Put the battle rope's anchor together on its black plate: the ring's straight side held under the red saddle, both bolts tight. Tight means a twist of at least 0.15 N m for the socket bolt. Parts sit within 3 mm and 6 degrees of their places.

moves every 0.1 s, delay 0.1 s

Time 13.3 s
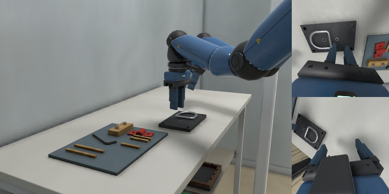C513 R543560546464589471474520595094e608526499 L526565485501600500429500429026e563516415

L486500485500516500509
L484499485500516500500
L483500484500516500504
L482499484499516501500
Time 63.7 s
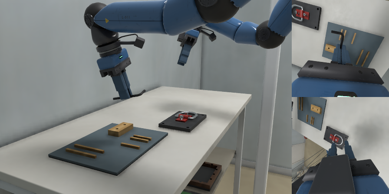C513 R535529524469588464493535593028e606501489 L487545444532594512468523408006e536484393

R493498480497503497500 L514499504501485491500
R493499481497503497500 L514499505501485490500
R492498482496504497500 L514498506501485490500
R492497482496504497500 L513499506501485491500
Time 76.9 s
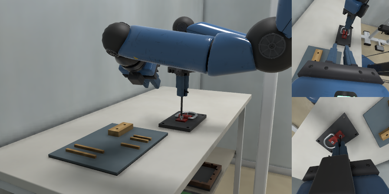C513 R531554487500600501415500447005e607508464 L505537452535557574590500457024e556505374

hold
hold
hold
hold
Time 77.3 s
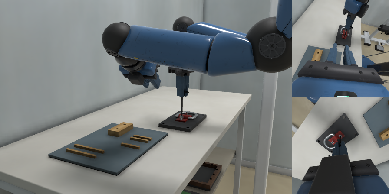C513 R531554487500600501415500447005e607509464 L505537452535557574590500457024e556505374

R500500499
hold
hold
R501501499
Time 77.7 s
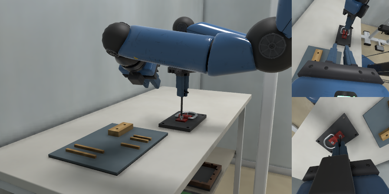C513 R531554487500600501415500447005e607509464 L505537452535557574590500457024e556505374

hold
hold
R501501499
R501502499
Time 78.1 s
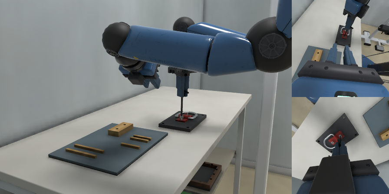C513 R531554487499600501415500447005e607509463 L505537452535557574590500457024e556505374

hold
R501503500
hold
hold
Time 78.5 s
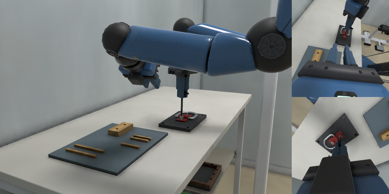C513 R531555487499600501415500447005e607509463 L505537452535557574590500457024e556505374

hold
R501499499499503500500
R500499499499506500500
R500499499500510499500
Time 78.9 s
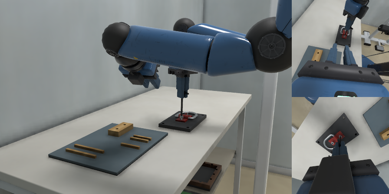C513 R531555487499600501413500451005e607509463 L505537452535557574590500457024e556505374

R500499499500514499500
R500499499499516500500
R500499499499518500500
R500499499499518500500
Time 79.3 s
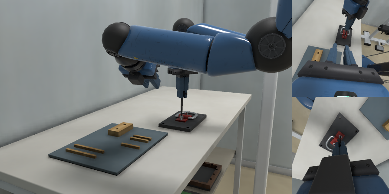C513 R531555487500600501405500470005e607509463 L505537452535557574590500457024e556505374

R500499499500518500500
R500499499500518500500
R500499499499518500500
R500499499499518500500
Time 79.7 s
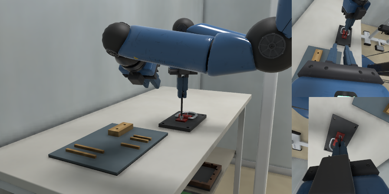C513 R531555487500600501400500498005e607509463 L505537452535557574590500457024e556505374

R500499499499518500500
R500499499500518500500
R501499499500518501500
R501499499499518501500
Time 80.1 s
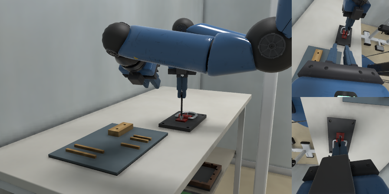C513 R531555488500600501404500529005e607509463 L505537452535557574590500457024e556505374

R501499499499518500500
R500499499499518500500
R500499499499518500500
R500499499499518500500
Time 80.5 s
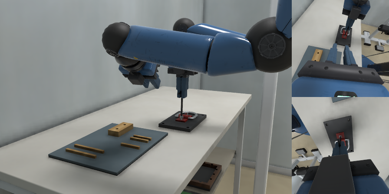C513 R531555488500600501415499552005e607509463 L505537452535557574590500457024e556505374

R500499499500518500500
R500499499500518500500
R500500500499518500500
R500500500499518500500
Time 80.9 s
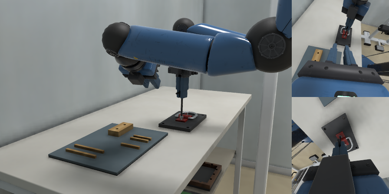C513 R531555488500600501433499574005e607509463 L505537452535557574590500457024e556505374

R501500499499518500500
R501499499500518500500
R500499499500518500500
R500499499499518500500
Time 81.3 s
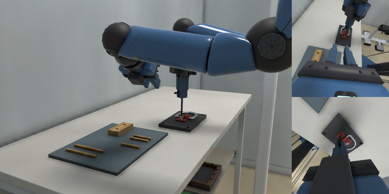C513 R532555488500600501456499590005e607509463 L505537452535557574590500457024e556505374

R501499499499518500500
R501499499499518500500
R500500500500518500500
R500499500500518500500
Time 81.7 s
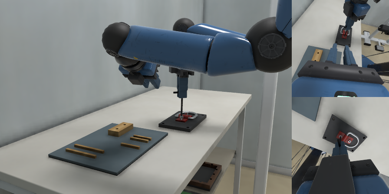C513 R532555488500600500483500599005e607509463 L505537452535557574590500457024e556505374

R500499500500518500500
R500499500499518500500
R500499500499518500500
R500499500500518500500
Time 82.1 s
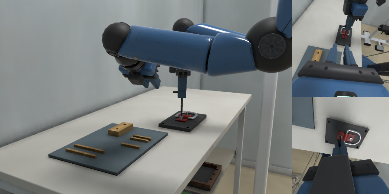C513 R532555488500600500515500599005e607509464 L505537452535557574590500457024e556505374

R500499499500518500500
R500499499500518500500
R500499500500518500500
R500499500500518500500
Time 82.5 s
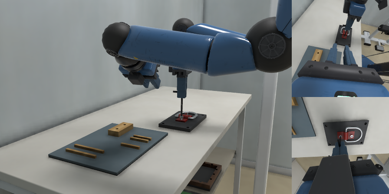C513 R532555488501600500542500591005e607508464 L505537452535557574590500457024e556505374

R500499499500518500500
R500499500500518500500
R500499500499518500500
R500499500499518501500
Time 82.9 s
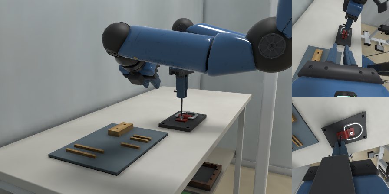C513 R532555488501600500565500576005e606508464 L505537452535557574590500457024e556505374

R500499500500517501500
R500499500500516500500
R500499500500514500500
R500499500500509500500
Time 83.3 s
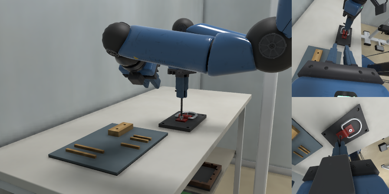C513 R532555488501600500581500559005e607508464 L505537452535557574590500457024e556505374

R501499500500505500500
R501499500500503500500
hold
hold
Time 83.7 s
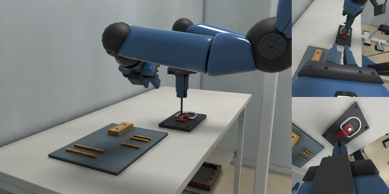C513 R532555488500600499585500553005e607508464 L505537452535557574590500457024e556505374

R500500500500506500500
R500500500500515500500
R500500500500525500500
R500500500500533500500
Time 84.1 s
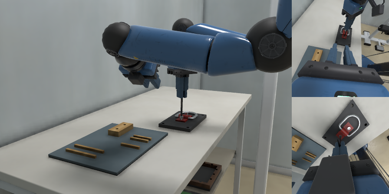C513 R532555487500600499595500532005e607508464 L505537452535557574590500457024e556505374

R501500500500539500500
R501499500500542500500
R501499500500543500500
R501499499500543500500
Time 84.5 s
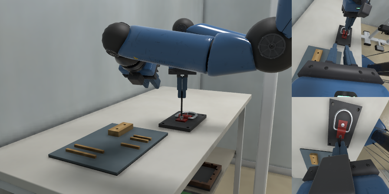C513 R532555487500600499596500470005e607508464 L505537452535557574590500457024e556505374

R501499499500543500500
R501499499500544500500
R501499499500544500500
R501499499500543500500
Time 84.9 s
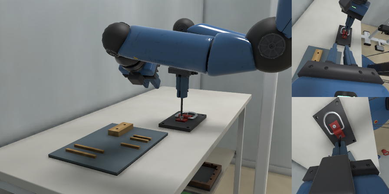C513 R532555487499600500556500417005e607509464 L505537452535557574590500457024e556505374

R501499499500539500500
R501499499500533500500
R501499499500523500500
R500499500499514499500
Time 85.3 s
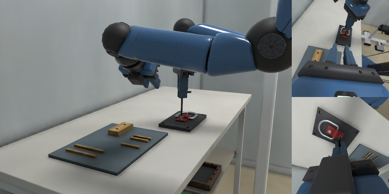C513 R532555487499600501513501401005e608509463 L505537452535557574590500457024e556505374

R500499500499507499500
hold
hold
hold
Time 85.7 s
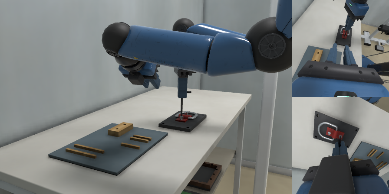C513 R531555487500600500503500400005e607509464 L505537452535557574590500457024e556505374

hold
R500498500
R500497500
R500496500
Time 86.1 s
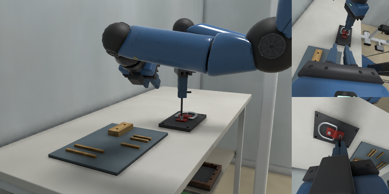C513 R531555487500600500504500400005e607509464 L505537452535557574590500457024e556505374

R500496500
R500496499
R500497499500499500500
R500498500500492500500
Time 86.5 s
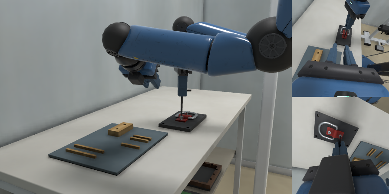C513 R531553487500600500504500400005e607508464 L505537452535557574590500457024e556505374

R500500500500483500500
R500500500500472500500
R500499500500461500500
R500499500500454500500
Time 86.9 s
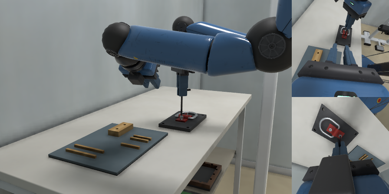C513 R531553487500600500545500411005e606508464 L505537452535557574590500457024e556505374

R500499500500450500500
R500499500500449500500
R500499500500449500500
R500499500500448500500
